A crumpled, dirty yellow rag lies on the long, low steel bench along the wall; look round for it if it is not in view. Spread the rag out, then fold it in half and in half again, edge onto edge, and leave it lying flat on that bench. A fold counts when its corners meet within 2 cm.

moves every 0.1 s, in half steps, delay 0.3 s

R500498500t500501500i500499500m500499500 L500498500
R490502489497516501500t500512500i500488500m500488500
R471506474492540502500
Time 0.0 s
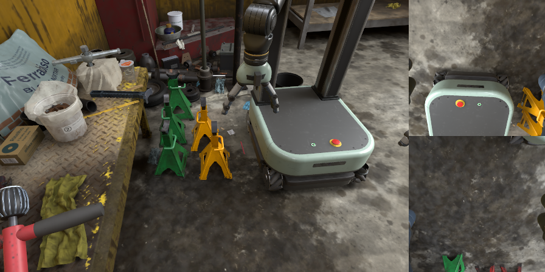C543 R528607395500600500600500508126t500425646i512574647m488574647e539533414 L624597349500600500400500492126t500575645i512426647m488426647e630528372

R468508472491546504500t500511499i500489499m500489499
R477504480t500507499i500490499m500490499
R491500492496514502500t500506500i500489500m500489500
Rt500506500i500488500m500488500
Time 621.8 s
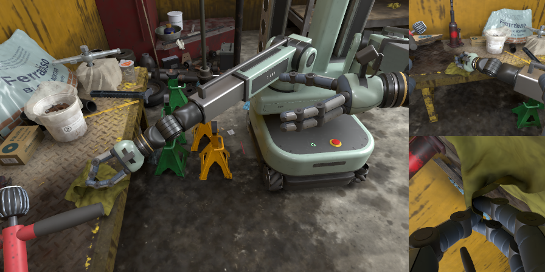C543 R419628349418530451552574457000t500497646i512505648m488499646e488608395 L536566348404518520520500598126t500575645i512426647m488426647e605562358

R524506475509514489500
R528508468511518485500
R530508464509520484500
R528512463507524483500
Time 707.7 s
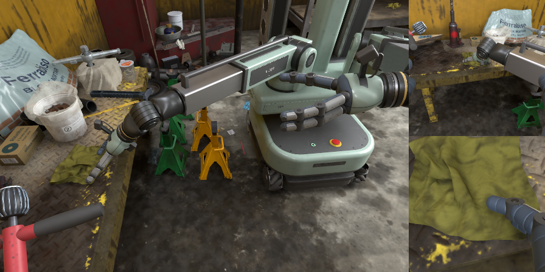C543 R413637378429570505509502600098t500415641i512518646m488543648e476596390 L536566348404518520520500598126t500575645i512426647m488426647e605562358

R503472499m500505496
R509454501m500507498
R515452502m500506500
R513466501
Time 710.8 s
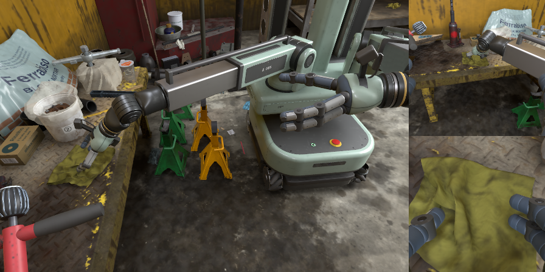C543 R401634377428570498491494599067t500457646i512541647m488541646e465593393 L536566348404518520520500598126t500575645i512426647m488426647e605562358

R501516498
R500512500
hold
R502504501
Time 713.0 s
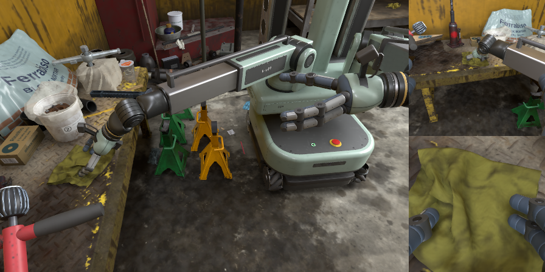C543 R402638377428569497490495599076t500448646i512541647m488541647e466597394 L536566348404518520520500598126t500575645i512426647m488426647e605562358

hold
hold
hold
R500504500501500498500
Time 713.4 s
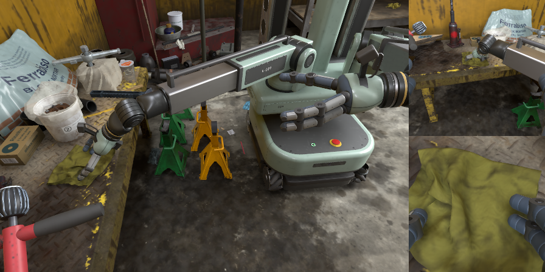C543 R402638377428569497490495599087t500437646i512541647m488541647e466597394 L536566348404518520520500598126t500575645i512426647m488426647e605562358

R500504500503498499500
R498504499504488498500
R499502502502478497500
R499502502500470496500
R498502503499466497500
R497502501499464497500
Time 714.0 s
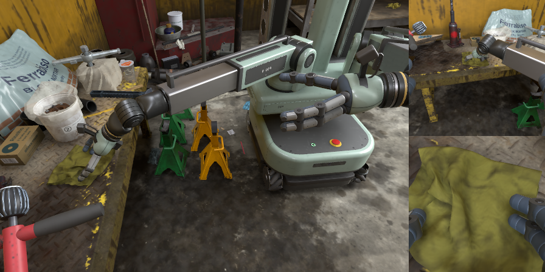C543 R402638377428570497488493599088t500437646i512541647m488542647e466597394 L536566348404518520520500598126t500575645i512426647m488426647e605562358

R497502501499464497500
R497502501499464495500
R498502499499464495500
R497502501500464496500
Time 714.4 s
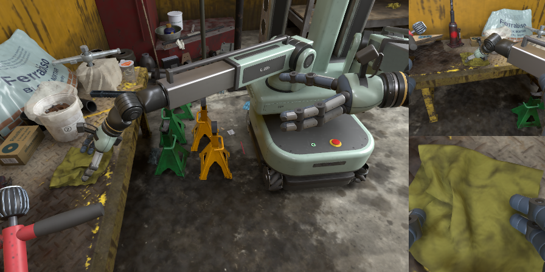C543 R401638377431571485471492595088t500437646i512542647m488543647e464596400 L536566348404518520520500598126t500575645i512426647m488426647e605562358

R498502499500464496500
R498502499500464496500
R498502499500464496500
R499502497500464496500
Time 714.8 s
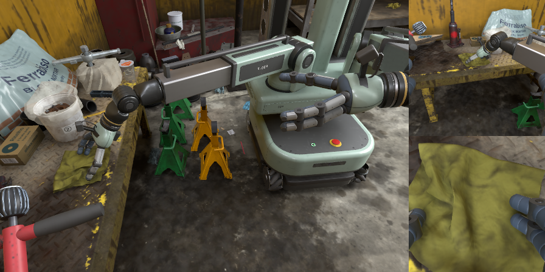C543 R401638376438573472452493587089t500437646i512542647m488544647e461595406 L536566348404518520520500598126t500575645i512426647m488426647e605562358

R498502499500464496500
R499502497500464496500
R498502496500464496500
R499502497502464497500
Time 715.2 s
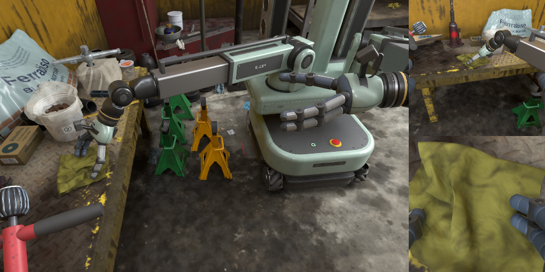C543 R401638376446574461435493576089t500437646i512542647m488544647e457594411 L536566348404518520520500598126t500575645i512426647m488426647e605562358

R499502497502466497500
R499502497501474498500
hold
hold
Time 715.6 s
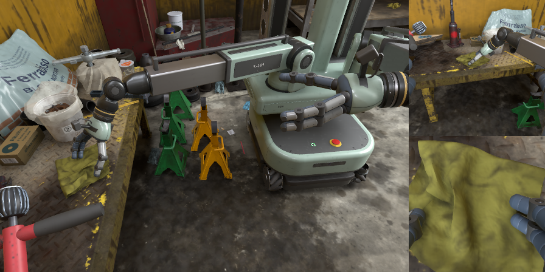C543 R401638376456576452421493562089t500437646i512542647m488544647e451594415 L536566348404518520520500598126t500575645i512426647m488426647e605562358

R501502498499498497500
hold
hold
R501496498
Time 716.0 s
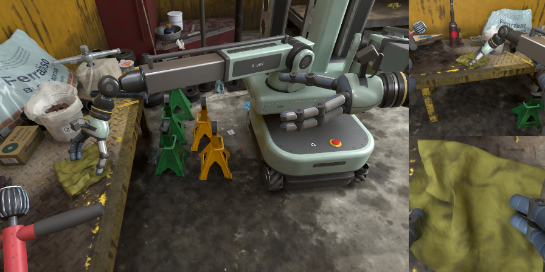C543 R401638375461576448415493553089t500437646i512542647m488544647e448593417 L536566348404518520520500598126t500575645i512426647m488426647e605562358

R501490498
R501478498498508499500
R500466500498520503500
R499462502497532505500
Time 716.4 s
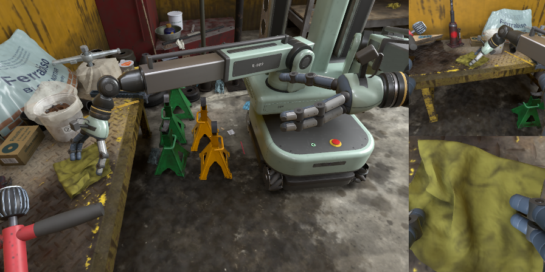C543 R401638375462577448415493553089t500437646i512542647m488544647e447593417 L536566348404518520520500598126t500575645i512426647m488426647e605562358

R498466503497540505500
R495472504497544505500
R493478505497546505500
R493484505498548508500
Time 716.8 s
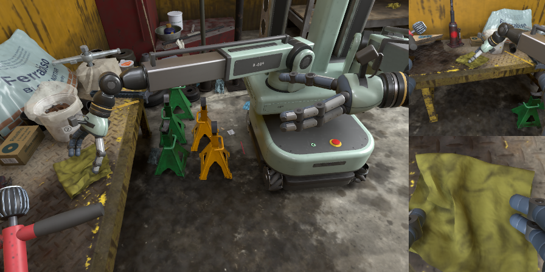C543 R401634375455576452422493562088t500437646i512542647m488543647e450590415 L536566348404518520520500598126t500575645i512426647m488426647e605562358

R491488507498548508500
R493494505498548508500
R490498506496548507500
R491504504496548507500
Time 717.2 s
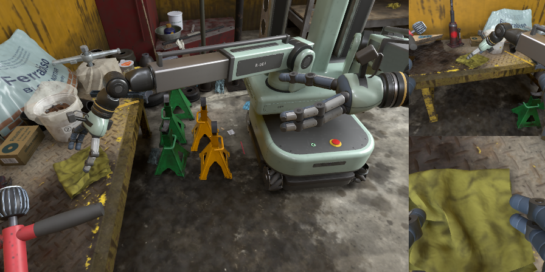C543 R399631377442573465442492581089t500437646i512542647m488543647e456588411 L536566348404518520520500598126t500575645i512426647m488426647e605562358

R490508506497548505500
R491512504499548506500
R491514504499546506500
R495516501498542508500
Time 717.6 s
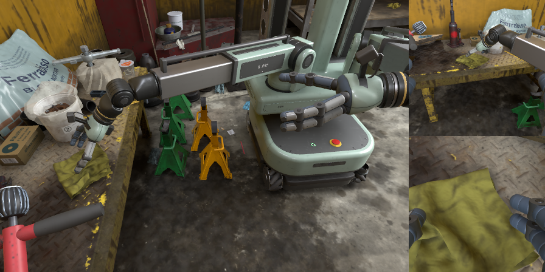C543 R397631378432571481466492594089t500437646i512542647m488543647e460590403 L536566348404518520520500598126t500575645i512426647m488426647e605562358

R497516501497536505500
R500520500498524503500
R501520498
R500520500
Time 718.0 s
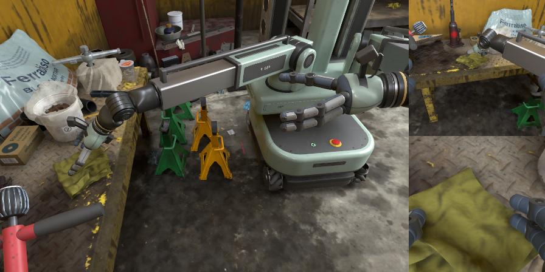C543 R395634379427568499492493599089t500437646i512542647m488543647e461593395 L536566348404518520520500598126t500575645i512426647m488426647e605562358

R500518500
hold
R502506501
hold
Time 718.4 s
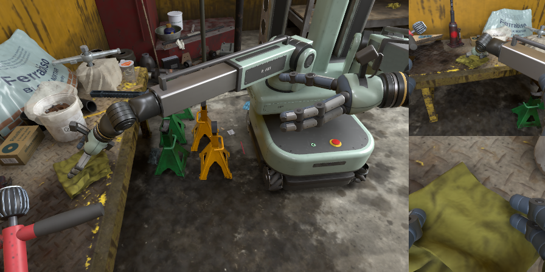C543 R395638379426567504499493600089t500437646i512542647m488543647e461597391 L536566348404518520520500598126t500575645i512426647m488426647e605562358

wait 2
R499504497498490499500
R499502497498480496500
R498502496498472496500
R496502495499468495500
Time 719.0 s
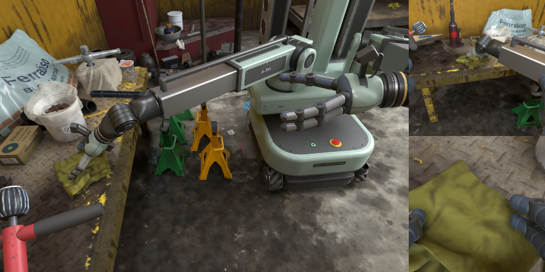C543 R395638379426567504499493600088t500437646i512542647m488543647e461598391 L536566348404518520520500598126t500575645i512426647m488426647e605562358

R497502494499464495500
R497502494499464495500
R497502494499464495500
R498502492498464496500
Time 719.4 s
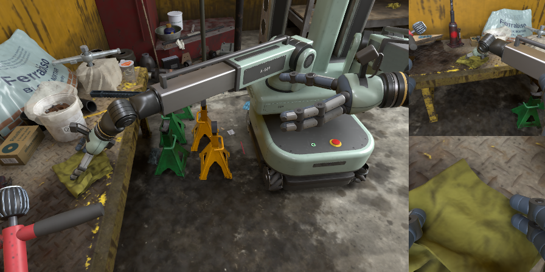C543 R395638378427568495486493599089t500437646i512542647m488545647e460597395 L536566348404518520520500598126t500575645i512426647m488426647e605562358

R500502493498464496500
R500502493500464496500
R501502491500464496500
R501502491500464496500
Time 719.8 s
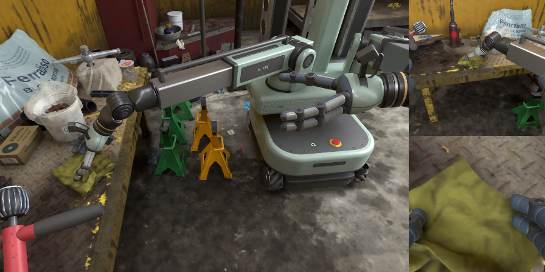C543 R395638377432570481467493594090t500437646i512542647m488546647e458596401 L536566348404518520520500598126t500575645i512426647m488426647e605562358

R501502491499466495500
R501502491499466495500
R502502492500464496500
R502502492500466496500
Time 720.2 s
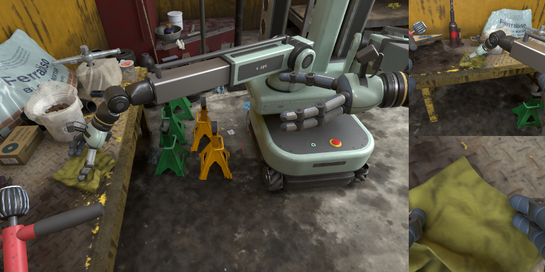C543 R395638375438572469449493586090t500437646i512542647m488546647e455596406 L536566348404518520520500598126t500575645i512426647m488426647e605562358

R502502492500474496500
hold
hold
hold
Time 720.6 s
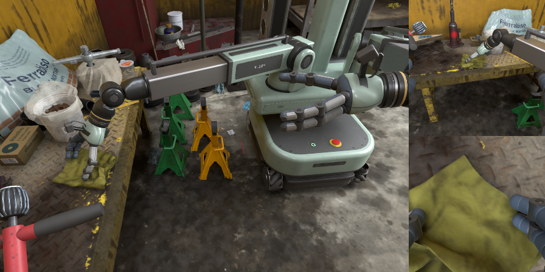C543 R395638374446574459433493574090t500437646i512542647m488546647e451595410 L536566348404518520520500598126t500575645i512426647m488426647e605562358

hold
R502484497498502499500t500511500i500505500m500501500
R505464499498506499500t500513500
R521444500498518499500t500512500
R537436503499530497500t500503500i500499500
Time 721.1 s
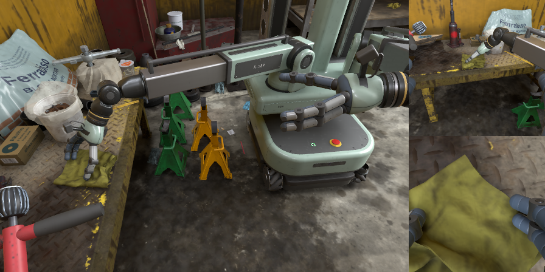C543 R396638374450574456429493570090t500437646i512542647m488546647e449594411 L536566348404518520520500598126t500575645i512426647m488426647e605562358

R556440503499540497500t500505500i500494500m500496500
R566452502499544497500t500503500i500501500m500500499
R570466504501546498500
R568478503501546498500m500502500
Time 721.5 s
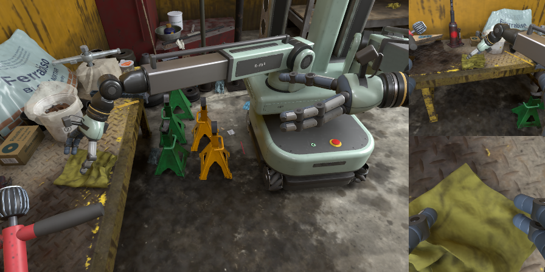C543 R398632374447575460435495576080t500449646i512546647m488547647e453588410 L536566348404518520520500598126t500575645i512426647m488426647e605562358

R565484503501546498500
R563488502501548498500
R565492503501548498500
R563494502501546498500
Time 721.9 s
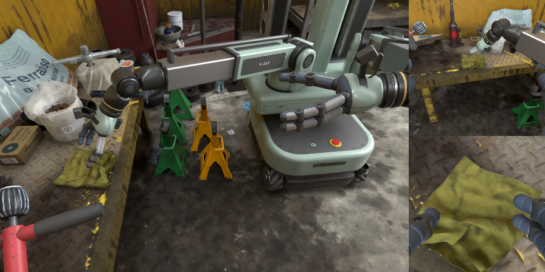C543 R409626375440576475457495590077t500452646i512546647m488546646e467583403 L536566348404518520520500598126t500575645i512426647m488426647e605562358

R545494503501534498500
hold
hold
hold
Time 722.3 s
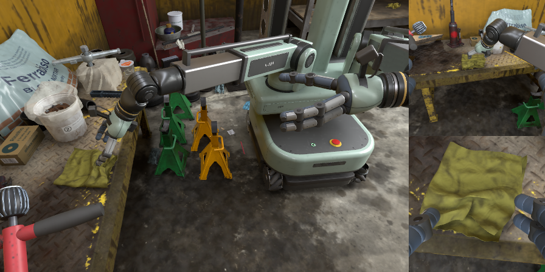C543 R420625376436576492482496598078t500452646i512546647m488547647e478582396 L536566348404518520520500598126t500575645i512426647m488426647e605562358

R503498499
hold
hold
R498504492499498497500t500501500i500499500
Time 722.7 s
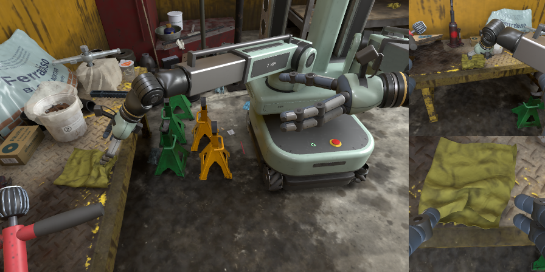C543 R422624376436577498490495599078t500452646i512546647m488547647e480581393 L536566348404518520520500598126t500575645i512426647m488426647e605562358

R494510483501496494500m500499500
R487520474502494489500
R486528469502492485500
R487536471502490485500
R491540476502490485500
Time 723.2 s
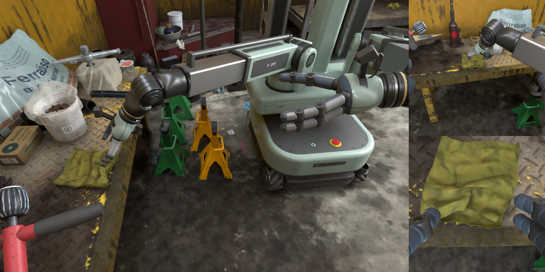C543 R422625375437578497489495599077t500452646i512546647m488547647e480582393 L536566348404518520520500598126t500575645i512426647m488426647e605562358

R495538485503492488500
R497534494501494491500
R499530497
R500526500
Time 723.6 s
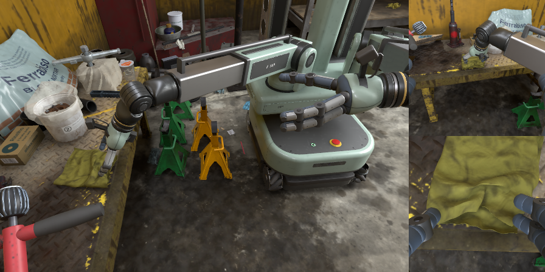C543 R420631370444583495484495599076t500453646i512546647m488546647e473584389 L536566348404518520520500598126t500575645i512426647m488426647e605562358

R502520501
R502514501
R502508501
hold
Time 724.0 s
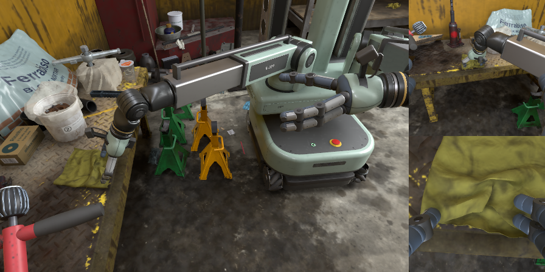C543 R420637369447585494481495598076t500453646i512546647m488546647e471588388 L536566348404518520520500598126t500575645i512426647m488426647e605562358

hold
Rm500512500
Rm500516499
Rm500519498
Rm500519496
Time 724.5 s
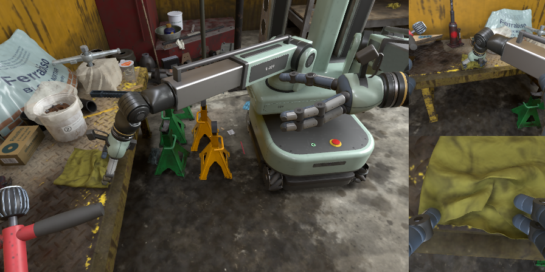C543 R420638369447585494481495598076t500453646i512546647m488546646e471589388 L536566348404518520520500598126t500575645i512426647m488426647e605562358

Rm500511498
Rm500501501
Rm500494503
Rm500493503
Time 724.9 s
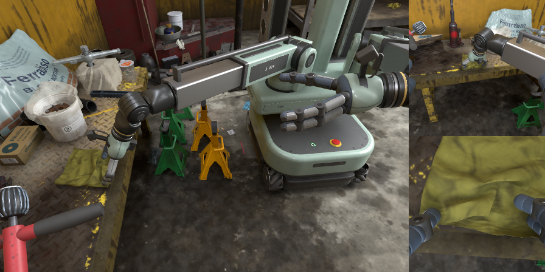C543 R420639369447585494481496598085t500453646i512546647m488564645e471589388 L536566348404518520520500598126t500575645i512426647m488426647e605562358

Rm500495502
Rm500494501
Rm500491502
Rm500489502
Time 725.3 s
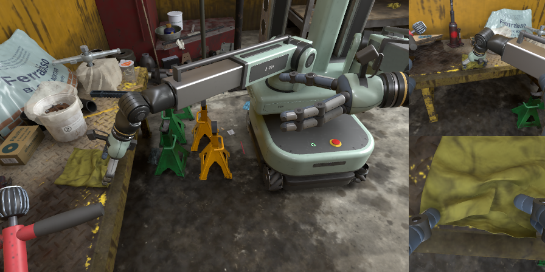C543 R420639369447585493481496598086t500452646i512546647m488564646e471589389 L536566348404518520520500598126t500575645i512426647m488426647e605562358

Rm500488502
hold
Rm500490501
hold
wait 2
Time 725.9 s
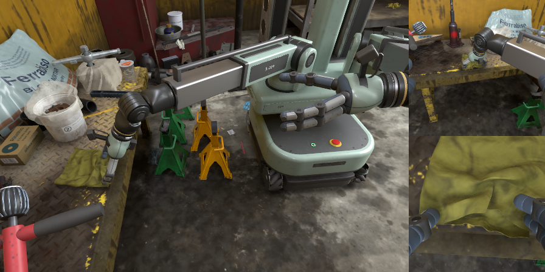C543 R420639369447585494481495598083t500452646i512546647m488558647e471589389 L536566348404518520520500598126t500575645i512426647m488426647e605562358

R501478498t500498500i500503500m500497500
R501452498m500496500
R505428499498502503500m500497499
R512418500497504505500m500497500
R522418501496506507500m500496500
R531420502496506507500t500505500i500496500
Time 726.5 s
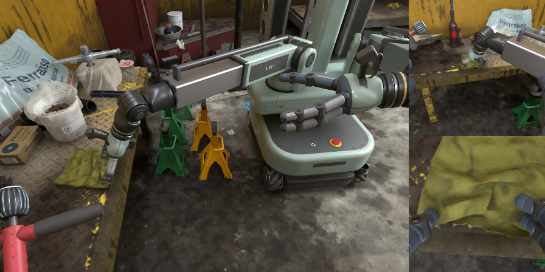C543 R420636369448585494481495598082t500451646i512547647m488554647e471587388 L536566348404518520520500598126t500575645i512426647m488426647e605562358

R542422504496506507500t500499500i500501500
R547428502498506508500t500499500i500501500
R536448502
R521472500
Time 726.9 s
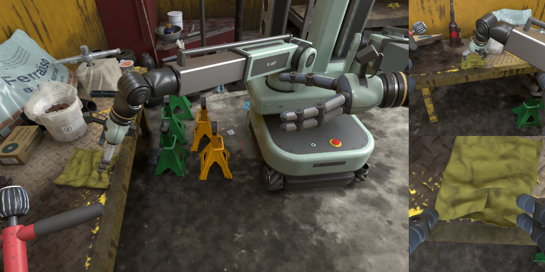C543 R423623369445583494484497599081t500451646i512548647m488550647e475577389 L536566348404518520520500598126t500575645i512426647m488426647e605562358

hold
hold
hold
R498508496t500506500i500494500m500495500
